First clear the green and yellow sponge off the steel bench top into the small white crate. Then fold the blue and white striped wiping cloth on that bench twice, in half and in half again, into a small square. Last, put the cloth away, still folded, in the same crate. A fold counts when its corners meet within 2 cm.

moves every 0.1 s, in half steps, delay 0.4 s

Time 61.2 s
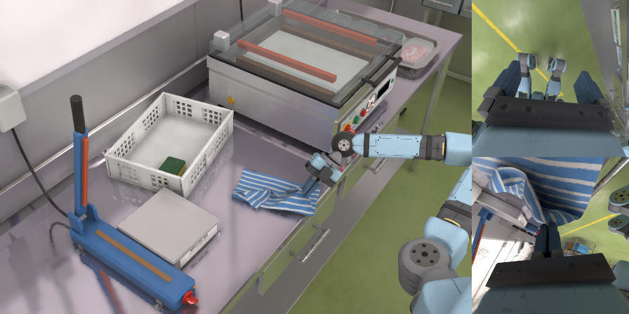C541 R552785536441573465581552473003e675738526 L491761359500600500485500599094e530756277

R517512510501498503500
R515512509499498502500
R514512511499498502500
R514512511
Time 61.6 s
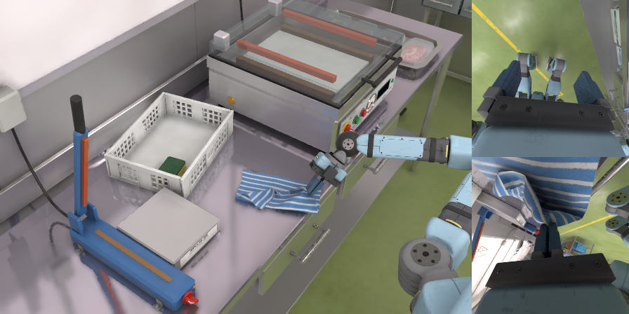C541 R556786538440572464580554474003e678741525 L491761359500600500485500599094e530756277

R513514510502498501500
R513516510
R511518509
R511518509502498501500
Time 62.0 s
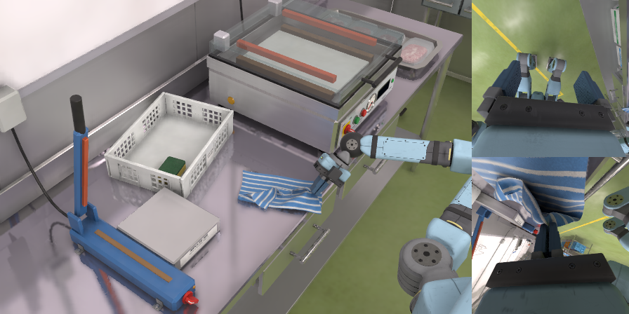C541 R560789540440571463580555475003e680744523 L491761359500600500485500599094e530756277

R510520511
R508520510
R507516509502500501500
R504512505
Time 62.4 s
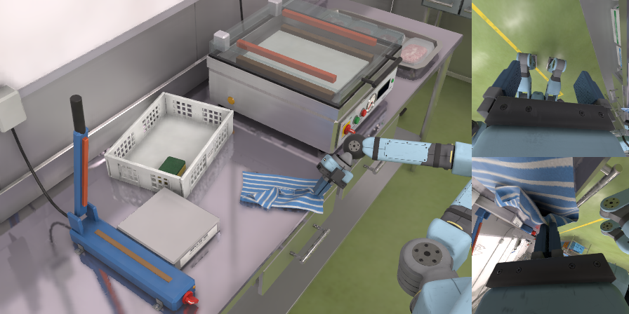C541 R562793543440571463580556477003e682746522 L491761359500600500485500599094e530756277

R503508502
hold
R500500500
hold
